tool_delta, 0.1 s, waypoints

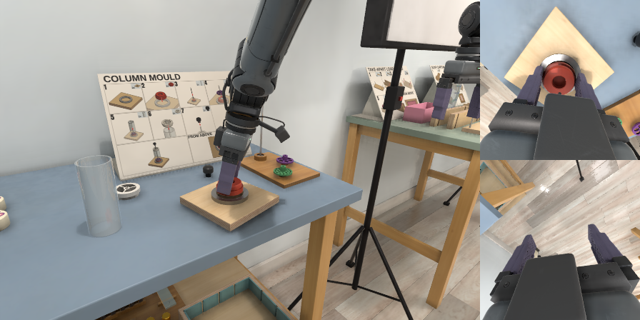R 537 131 694, 0 100 0, 98 0 19, 94. L -24 263 568, -21 98 3, 19 1 98, 58. Base. Camera 320, 0 35 94, 100 -1 0

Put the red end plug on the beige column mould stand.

R500499500 L500500502500500501490 B500500500
